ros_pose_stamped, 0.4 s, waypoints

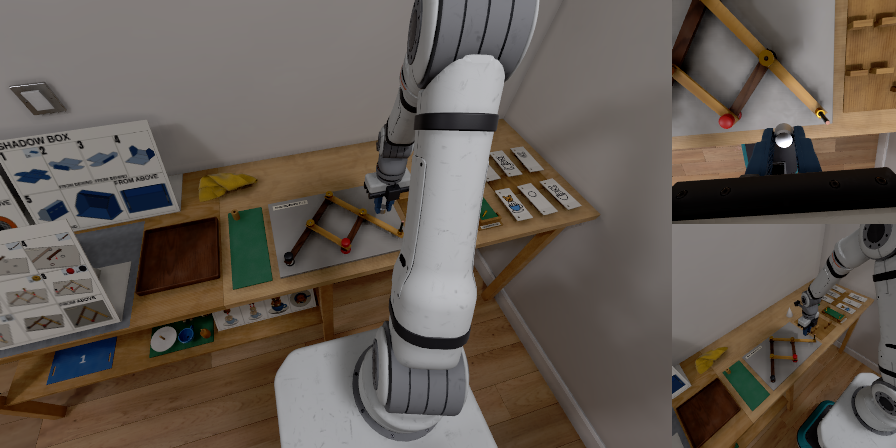R 487 -125 164, 0 0 -100, 1 -100 0, 21. Base. Head -14 53. Camera -4 132 803, 58 -14 -80, -24 -97 0
pose: {position: {x: 0.4870, y: -0.1245, z: 0.1638}, orientation: {x: -1.000, y: -0.007, z: -0.001, w: 0.001}}
gripper: {position: 0.0214}
base: {forward: 0.0000, left: 0.0000, turn_left: 0.000}
head: {pan: -0.243, tilt: 0.925}

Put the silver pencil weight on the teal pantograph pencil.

pose: {position: {x: 0.4709, y: -0.1849, z: 0.1629}, orientation: {x: -1.000, y: -0.006, z: 0.000, w: -0.001}}
gripper: {position: 0.0156}
base: {forward: -0.0001, left: 0.0000, turn_left: 0.000}
